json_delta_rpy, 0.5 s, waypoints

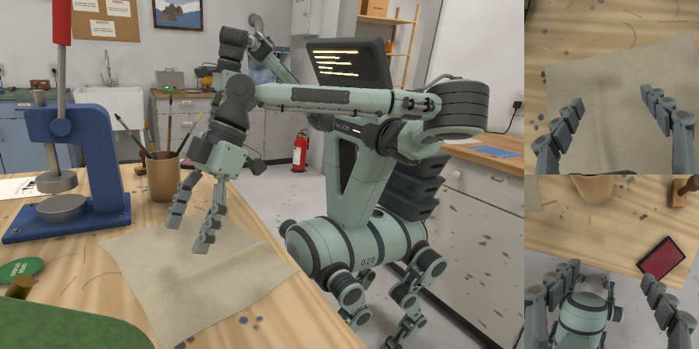R 548 -28 147, 20 1 -98, 7 -100 1, 89. L 703 347 66, 44 15 -89, 31 -95 -1, 83. Camera 767 791 338, -38 -86 -36, -92 39 4

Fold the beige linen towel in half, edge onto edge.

{"right": {"position": {"x": 11.7, "y": 125.6, "z": -21.7}, "rotation": {"roll": 1.2, "pitch": -13.1, "yaw": 4.7}, "grip": 0.31}, "left": {"position": {"x": 62.0, "y": 4.7, "z": -24.4}, "rotation": {"roll": 2.1, "pitch": -7.3, "yaw": -1.7}, "grip": 0.27}}
